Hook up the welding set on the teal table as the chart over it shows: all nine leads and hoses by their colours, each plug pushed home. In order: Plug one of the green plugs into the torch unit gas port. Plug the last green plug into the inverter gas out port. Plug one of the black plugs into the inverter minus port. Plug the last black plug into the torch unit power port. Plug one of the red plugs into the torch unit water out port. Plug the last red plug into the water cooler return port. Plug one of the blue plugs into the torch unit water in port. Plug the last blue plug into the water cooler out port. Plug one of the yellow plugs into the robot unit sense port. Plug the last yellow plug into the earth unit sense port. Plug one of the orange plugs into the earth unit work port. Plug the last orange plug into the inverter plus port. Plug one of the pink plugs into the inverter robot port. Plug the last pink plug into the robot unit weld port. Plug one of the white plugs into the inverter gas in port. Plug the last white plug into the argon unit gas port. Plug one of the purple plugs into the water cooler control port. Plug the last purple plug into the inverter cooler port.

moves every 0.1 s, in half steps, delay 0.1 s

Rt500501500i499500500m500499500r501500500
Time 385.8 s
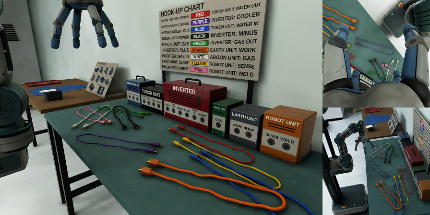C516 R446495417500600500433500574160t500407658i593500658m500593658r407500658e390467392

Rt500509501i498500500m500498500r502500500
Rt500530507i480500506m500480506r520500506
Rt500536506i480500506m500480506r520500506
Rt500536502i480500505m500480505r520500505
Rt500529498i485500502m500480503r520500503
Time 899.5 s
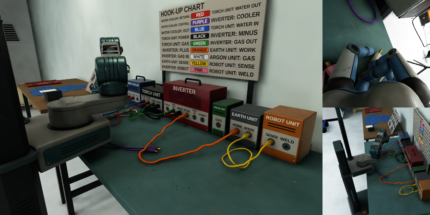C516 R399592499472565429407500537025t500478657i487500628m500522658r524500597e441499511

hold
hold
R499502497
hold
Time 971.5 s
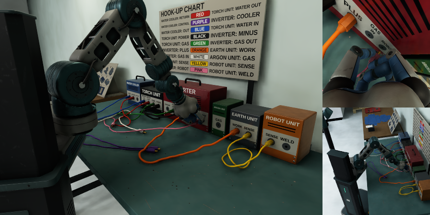C516 R541582477553574542562499422011t500485658i487500629m500515657r523500597e476474423

hold
R507502504501498498500
R513502506503494497500
R515502507504494498500
R510502506503496500500
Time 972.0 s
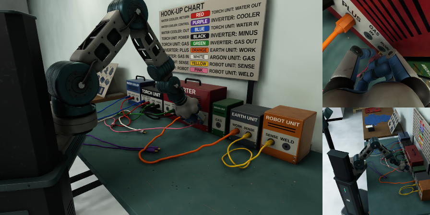C516 R543582478552573544565500424011t500485658i487500629m500515657r523500597e478475423

R505500507
R502498504500498500500
hold
R501500498
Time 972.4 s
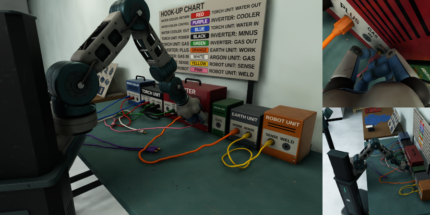C516 R544582479552573545566500425011t500485658i487500629m500515657r523500597e478475423

hold
hold
hold
hold
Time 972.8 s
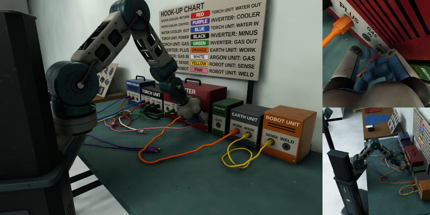C516 R544582479552573545566500424011t500485658i487500629m500515657r523500597e479476422

hold
hold
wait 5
R500500503
R503500505
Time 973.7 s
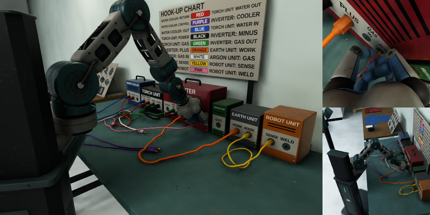C516 R544582479552573545566500424011t500485658i487500629m500515657r523500597e479476422

R508500506
hold
hold
R503500503
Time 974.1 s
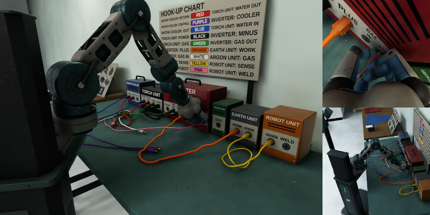C516 R545582480551573545566500425011t500485658i487500628m500515657r523500597e479476423

hold
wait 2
R498500499
R495500496
R495502496
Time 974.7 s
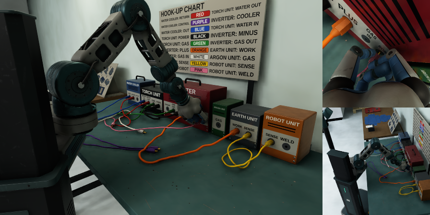C516 R545582480552573545566500424011t500485658i487500628m500515657r523500597e479476423

hold
hold
hold
hold
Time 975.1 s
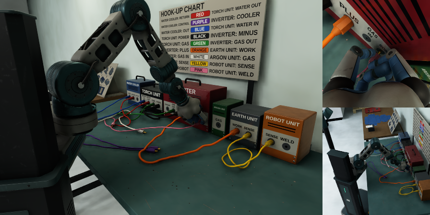C516 R544582479552573545566500424011t500485657i487500628m500515657r523500597e479476423

hold
hold
hold
R503500503
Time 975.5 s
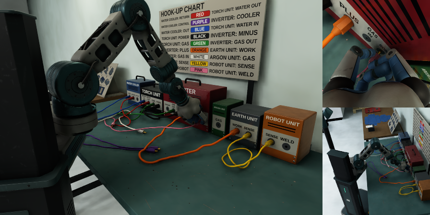C516 R544582479552573545566500424011t500485657i487500628m500515657r523500597e479476423

R506500505
hold
R503500503
hold
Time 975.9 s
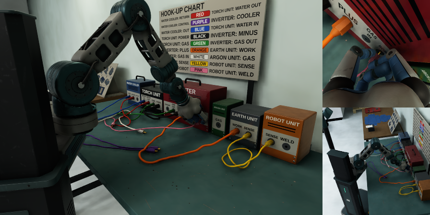C516 R545582480551573545566500425011t500485657i487500629m500515657r523500597e479476423

hold
hold
hold
hold
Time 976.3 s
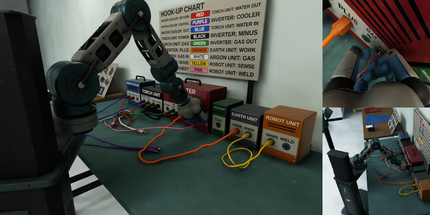C516 R545582480551573545566500424011t500485657i487500629m500515657r523500597e479476423

R505502504
hold
R505500504t500501500
Rt500502500
R505500504t500504500
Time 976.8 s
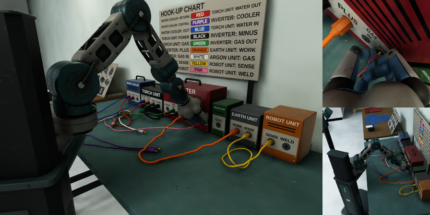C516 R545583480551573545566500424012t500485658i487500629m500515657r523500597e479476423

Rt500508498
Rt500512496
Rt500515493
R503500503
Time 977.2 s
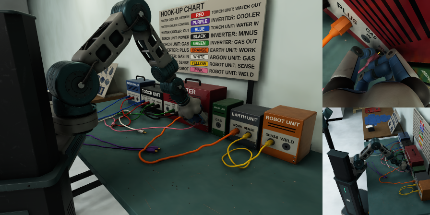C516 R545583480551573545566500424011t500484660i487500629m500514656r523500597e479476423

R501500498
R498500496
R495500493
R495500493
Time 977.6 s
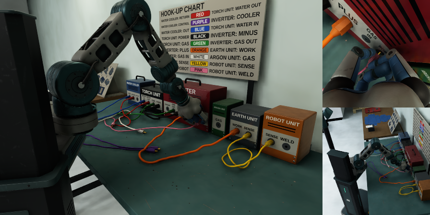C516 R545583480551573545566500425011t500485659i487500629m500515657r523500597e479476423

hold
hold
R500500500
hold
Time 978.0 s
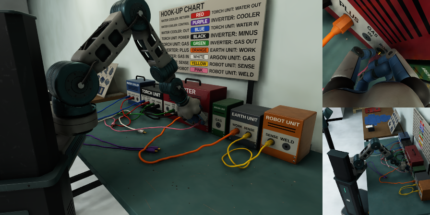C516 R544583479552573545566500424011t500486659i487500629m500516657r523500597e479476423

hold
hold
hold
hold
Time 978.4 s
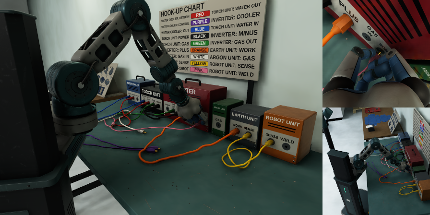C516 R544583479552573545566500424011t500486659i487500629m500516657r523500597e479476423

hold
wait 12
R499500502
R497502503
R499502504
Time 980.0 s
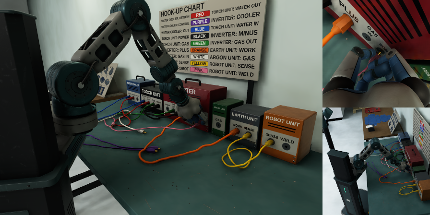C516 R544583479552573545566500424011t500486659i487500629m500516657r523500597e479476423

hold
R505500504
R508500506
hold
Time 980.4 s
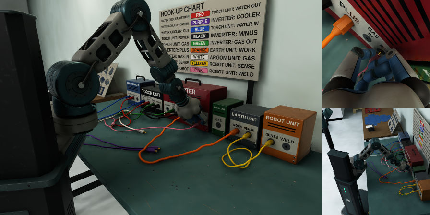C516 R544583480552573545566500424011t500486659i487500629m500516657r523500597e479476423

hold
hold
hold
R498500496
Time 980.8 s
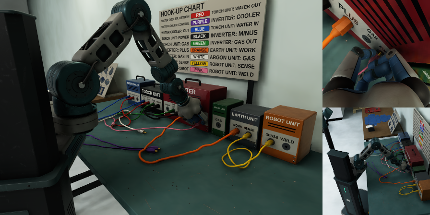C516 R544583480551573545566500425011t500486658i487500629m500516657r523500597e479476424

R495498493
R495500493
hold
hold
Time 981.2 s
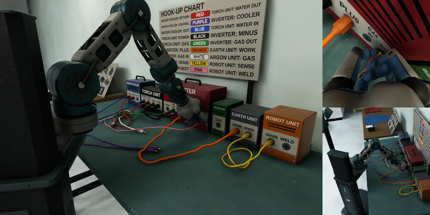C516 R544583479552573545566500424011t500486658i487500629m500517657r523500597e479476423

hold
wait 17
R497496503
R496492505
R498494506
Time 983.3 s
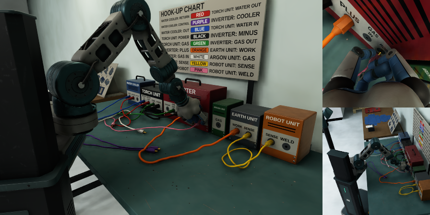C516 R544582479551573545566500424011t500486658i487500629m500517657r523500597e479475423

hold
R506500505
R508498506
hold
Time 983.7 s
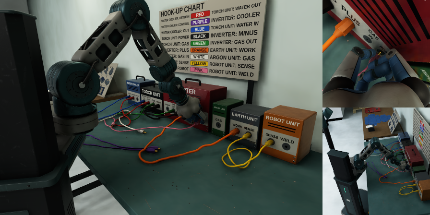C516 R544582480552573545566500424011t500486658i487500629m500517657r523500597e479475424

R505498504
hold
hold
hold
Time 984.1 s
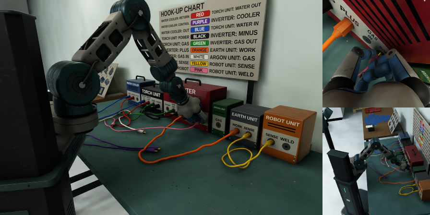C516 R544582480551573545566500424011t500487658i487500629m500517657r523500597e479476424

hold
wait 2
R498498499
R494500495
hold
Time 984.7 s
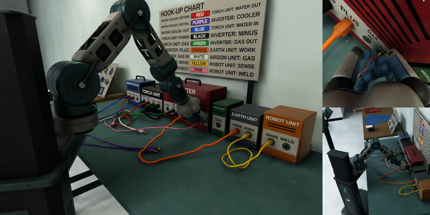C516 R544582480552573545566500424011t500487658i487500629m500517658r523500597e479475424

R497500497
hold
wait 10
R499502502
R500504503
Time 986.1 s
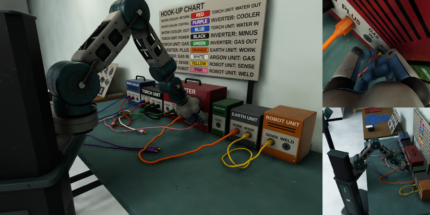C516 R543582480552573545566500424011t500487658i487500629m500517658r523500597e478475423

R502504504
hold
R505500504
R508498506
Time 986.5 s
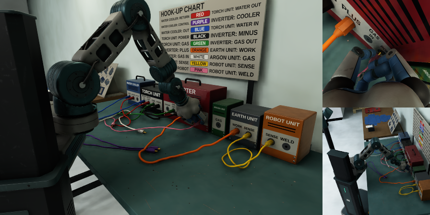C516 R543583480552573545566500424011t500487658i487500629m500517658r523500597e479476424

hold
hold
hold
R503498505
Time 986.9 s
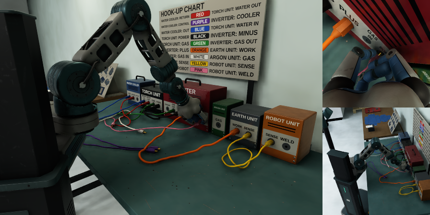C516 R544583480551573545565500424011t500487658i487500629m500518658r523500597e479476424

R506494508
R509492508
R509492508
R509492508
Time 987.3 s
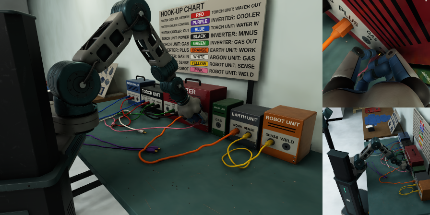C516 R545582481551574545565500424011t500487658i487500629m500517658r523500597e479476424

hold
hold
R498496499
R488498490
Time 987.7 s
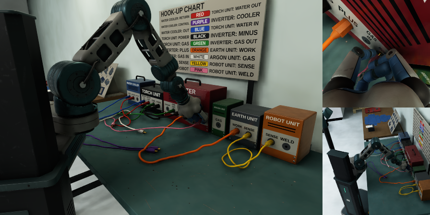C516 R545582481551574544565500424011t500487658i487500629m500517658r523500597e479476424

R478500479
R471500472501502498500
R468504470500510500500
R468506467500520500500
